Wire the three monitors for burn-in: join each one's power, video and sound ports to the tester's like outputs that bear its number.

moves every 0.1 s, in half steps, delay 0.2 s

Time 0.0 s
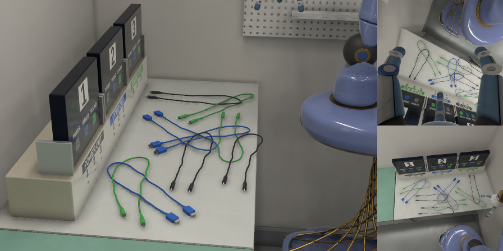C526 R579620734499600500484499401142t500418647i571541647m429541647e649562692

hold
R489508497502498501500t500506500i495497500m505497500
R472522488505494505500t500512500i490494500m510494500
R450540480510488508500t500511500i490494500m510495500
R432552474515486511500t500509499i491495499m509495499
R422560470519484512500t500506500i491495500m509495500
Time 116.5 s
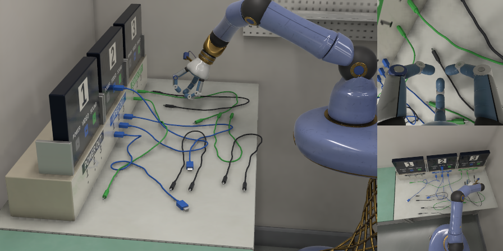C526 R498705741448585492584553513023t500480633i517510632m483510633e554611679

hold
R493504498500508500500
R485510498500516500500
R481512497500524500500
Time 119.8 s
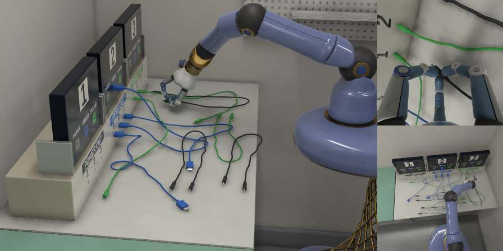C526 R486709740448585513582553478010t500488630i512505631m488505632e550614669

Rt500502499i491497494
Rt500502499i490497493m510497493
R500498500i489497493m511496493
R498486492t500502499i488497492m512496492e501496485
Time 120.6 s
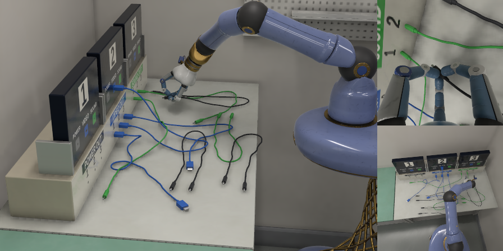C526 R486706738448585513582553478008t500490629i512504631m488505632e550613666

R514422441501498504500i484496489m515494488e536436446
R514424433501496504500t500504498i484496488m516494487e543438440
R512430425501496504500i483496487m516493486e549440440
R506438416501498504500i482495486m517493486e551446440
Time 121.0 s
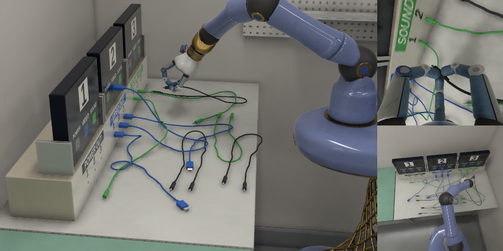C526 R487691727445583514580556480007t500491629i512504632m488505632e557600656

R500444407501498504500i481495485m518492484e553452439
R492454403501496504500i481495484e550462442
R486466401501496504500t500503500i480495484m519492483e546472445
R481478398501498504500e540482447
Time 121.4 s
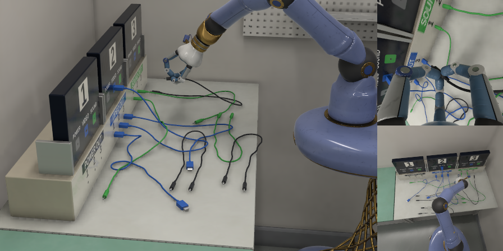C526 R489677710442580513578560482006t500492627i512504631m488506632e568588643

R480488396501498504500i480496483e535490448
R481494398501496506500i479496483e531496451
R479500400500496506500m519491482e526500454
R477508399499496504500t500502501
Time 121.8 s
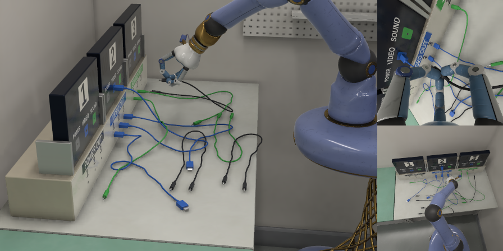C526 R485672688439578513577562484006t500492627i512504632m488506632e577584632

R473516400501498504500
R469524401501498506500
R470532404501496506500e499532455
R468542411501496506500t500501502i479497482m520491481e491540455
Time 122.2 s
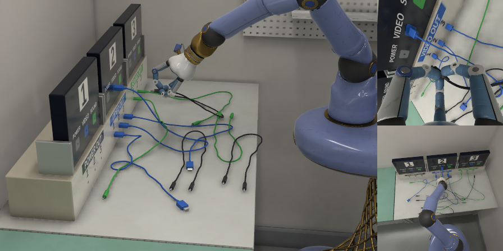C526 R480673666436576512575565486006t500492627i512504632m488506632e581585622

R467552417500498506500e485546458
R466560422500498506500e481554457
R465566426501496506500i478497482m519492482
R464566429501496506500
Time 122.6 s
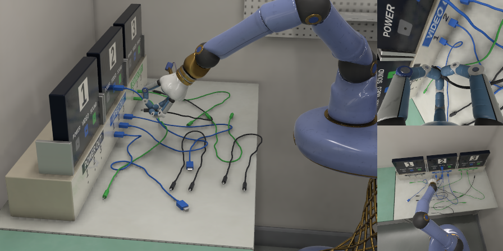C526 R472684645432573511572569488006t500492628i512504632m488506632e578596611

R462566429500496506500t500500503
R456564433500496508500
R450562438i478497481
R444550458501498506500
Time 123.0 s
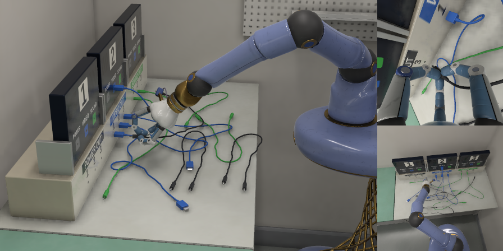C526 R465696632430570510570571490006t500492628i512504632m488506632e574607605

R442536483t500500502i479498482
R454526497500498500500t500499502i479498483
R464504503498498500500e453484578
R477488499t500499502i480498483m519493483e475484549
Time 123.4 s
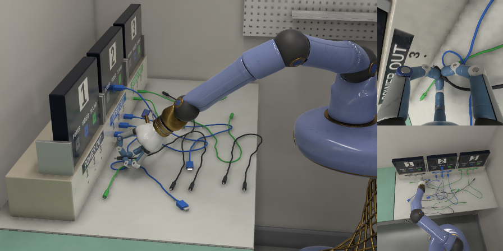C526 R454707622427568510567574492007t500491629i511504632m488506632e566618607

R491490498i479498483e491492521
R496496499499500502500i480498483e499498504
Ri480499484e500502500
Rm518493483
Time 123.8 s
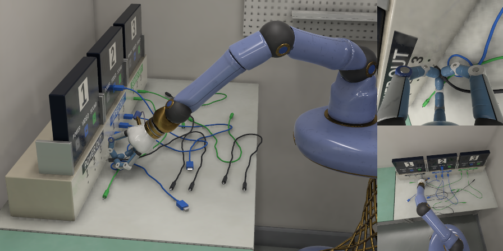C526 R449708622427568509567574492008t500490631i511504631m488505632e560615618

hold
Rm518494484
Ri480498484
Rt500502500i479498483m519494483
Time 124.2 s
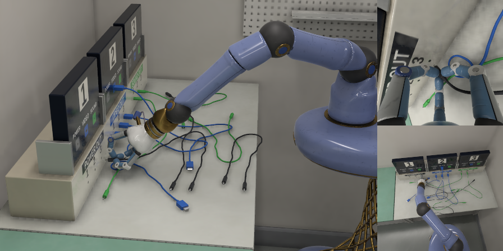C526 R449708622426567509566574492008t500489631i511504631m487505631e560615618

Rm520493483
R502500501m519494483
R504508507502504501500i480498484e489494523
R501504504504506507500m519494484e478486553
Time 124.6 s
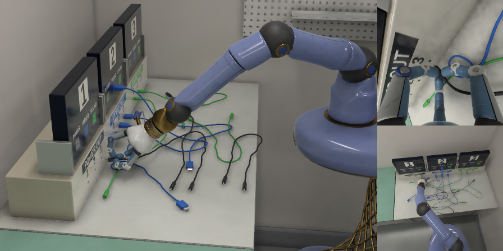C526 R449708622426567509566574492008t500489631i511505631m487505631e559615618

R491490498502508516500i481498485e481490548
R490488494500508518500t500501500
R495494495501504512500
Rm519495484
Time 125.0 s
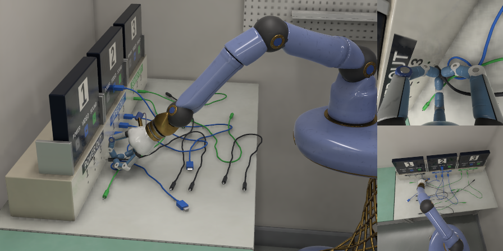C526 R448707623422561514560579490008t500489631i511505631m487505631e556614626

R500500500499500502500
R500500500i482498486
R500500500500500500500m519495485
hold
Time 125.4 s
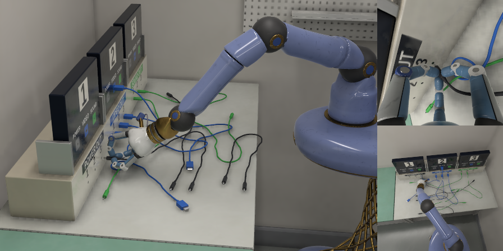C526 R448707622420558515557581490008t500489631i511505631m487505631e556614626

hold
R499500502501498504500
R497500503502496508500
R494500501
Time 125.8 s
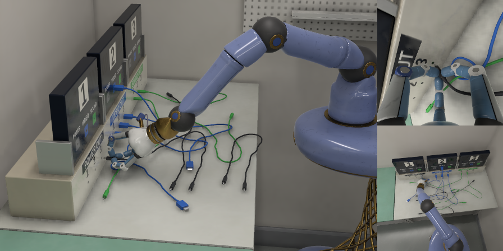C526 R448707622420558515557581490008t500489631i511505631m487505631e556614626

R492500502m519496485
R492500500t500501499
R492498500
hold
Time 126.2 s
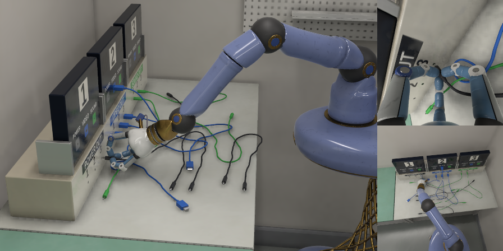C526 R446707623418555514555583491008t500489631i511505631m487505631e555615627

R498498500t500502499i481497485m520495483
Ri480496485m521494483
Ri481496485m520495483
R498498500499500502500t500503498i479495483m522494481
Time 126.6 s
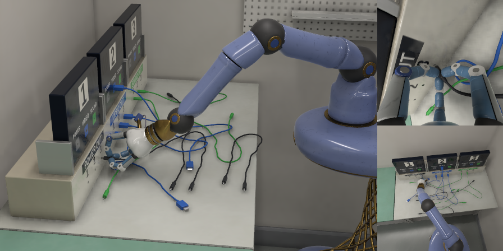C526 R446707623418555514555583491008t500489631i511506631m487505631e555616627

R494500501t500504498i479495482m523493480
R490500502501500504500i479495483m522494481
R488498503501500506500m522494482
R486498503
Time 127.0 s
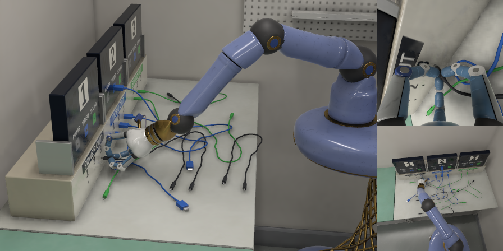C526 R445707623417555513554584491008t500489631i511506631m488505631e554617627

R484498504
R483498504501500504500
hold
R490498502
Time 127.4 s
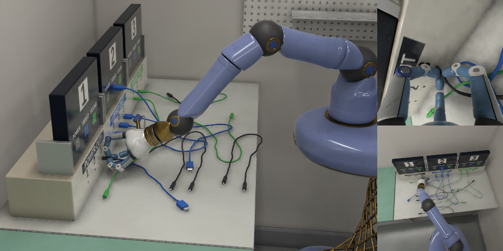C526 R444707623416553513552585491008t500490631i511506631m488506631e554618627

hold
hold
R499498502i479494484
R504498501
R506498500
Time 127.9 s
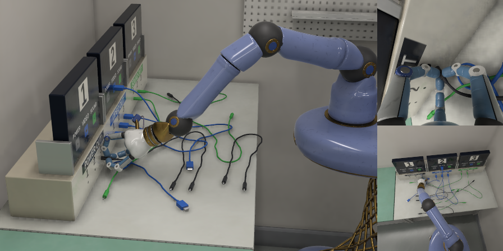C526 R443707623416552513551585492008t500490630i511507631m488507631e554618628

Ri479495483
Ri479495482m522493481
hold
R502498500m522494481
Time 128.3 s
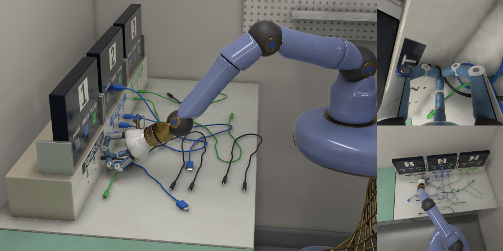C526 R443707623415551514551586492008t500490631i511506631m488506631e554618628

Rt500503498i479495483
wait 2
Ri482495485m519494484
Rt500501499i492498494m509498494
Rt500499500i500500501m500500501
Ri501501500m499501500
Rt500497500i501502500m498501500
Rt500497500i501502499m498502499
Rt500494501i503503500m496503500
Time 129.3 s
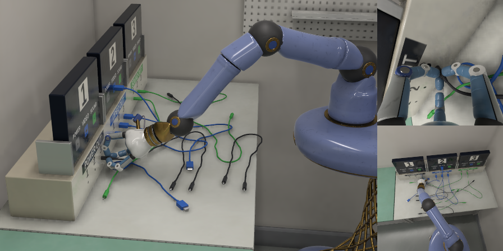C526 R444706623415551514551586492009t500490631i512506632m487506632e554617628

Rt500490501i508506500m493505500
Ri508505501m495503501
Rt500495501i504503501
Rt500498501i501500501m499501501
